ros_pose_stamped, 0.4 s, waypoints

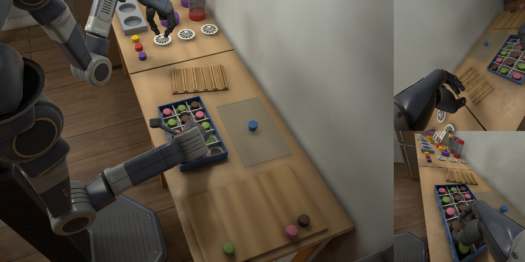R 371 -11 41, -25 21 -95, 63 77 0, 13, tips 15 28 124, 15 67 125, 6 43 71, -9 41 63, -21 40 57. L 399 325 211, 0 0 -100, -94 33 0, 13, tips 15 -33 124, 24 -61 126, 6 -61 126, -10 -40 66, -22 -39 59. Base. Camera 249 -578 852, 18 59 -79, 96 -29 0
right_pose: {position: {x: 0.3706, y: -0.0112, z: 0.0407}, orientation: {x: -0.331, y: -0.929, z: -0.057, w: 0.156}}
right_gripper: {position: 0.0125}
right_thumb: {thumb_x: 0.0151, thumb_y: 0.0278, thumb_z: 0.1244}
right_index: {index_x: 0.0153, index_y: 0.0672, index_z: 0.1252}
right_middle: {middle_x: 0.0062, middle_y: 0.0434, middle_z: 0.0709}
right_ring: {ring_x: -0.0095, ring_y: 0.0409, ring_z: 0.0629}
right_little: {little_x: -0.0214, little_y: 0.0400, little_z: 0.0569}
left_pose: {position: {x: 0.3990, y: 0.3248, z: 0.2114}, orientation: {x: 0.577, y: -0.817, z: 0.000, w: 0.002}}
left_gripper: {position: 0.0131}
left_thumb: {thumb_x: 0.0152, thumb_y: -0.0329, thumb_z: 0.1241}
left_index: {index_x: 0.0241, index_y: -0.0609, index_z: 0.1256}
left_middle: {middle_x: 0.0065, middle_y: -0.0611, middle_z: 0.1256}
left_ring: {ring_x: -0.0097, ring_y: -0.0404, ring_z: 0.0660}
left_little: {little_x: -0.0217, little_y: -0.0392, little_z: 0.0592}
base: {forward: 0.0000, left: 0.0000, turn_left: 0.000}

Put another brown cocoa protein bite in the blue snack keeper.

right_pose: {position: {x: 0.3706, y: -0.0112, z: 0.0367}, orientation: {x: -0.331, y: -0.929, z: -0.057, w: 0.155}}
right_gripper: {position: 0.0091}
right_thumb: {thumb_x: 0.0153, thumb_y: 0.0306, thumb_z: 0.1238}
right_index: {index_x: 0.0155, index_y: 0.0654, index_z: 0.1246}
right_middle: {middle_x: 0.0061, middle_y: 0.0434, middle_z: 0.0708}
right_ring: {ring_x: -0.0096, ring_y: 0.0401, ring_z: 0.0637}
right_little: {little_x: -0.0211, little_y: 0.0400, little_z: 0.0568}
left_pose: {position: {x: 0.3993, y: 0.3249, z: 0.2111}, orientation: {x: 0.576, y: -0.817, z: -0.001, w: 0.001}}
left_gripper: {position: 0.0125}
left_thumb: {thumb_x: 0.0153, thumb_y: -0.0333, thumb_z: 0.1241}
left_index: {index_x: 0.0241, index_y: -0.0602, index_z: 0.1256}
left_middle: {middle_x: 0.0065, middle_y: -0.0608, middle_z: 0.1251}
left_ring: {ring_x: -0.0097, ring_y: -0.0404, ring_z: 0.0656}
left_little: {little_x: -0.0215, little_y: -0.0393, little_z: 0.0588}
base: {forward: 0.0002, left: 0.0000, turn_left: 0.000}
